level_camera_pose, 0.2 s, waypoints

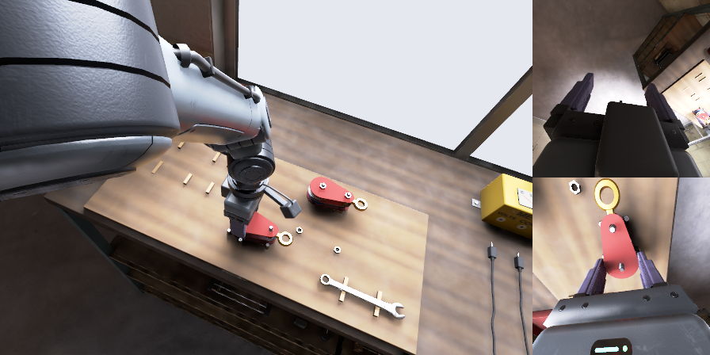R 6 563 290, 0 100 0, -38 0 -92, 57. L -654 283 581, 0 100 0, 100 0 5, 94. Camera 632, 7 82 57, 100 -9 0
R502641323500600500462500408057 L336571395500600500600500505094

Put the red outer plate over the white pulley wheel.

R502641323500600500462500408047 L337571395500600500600500506094
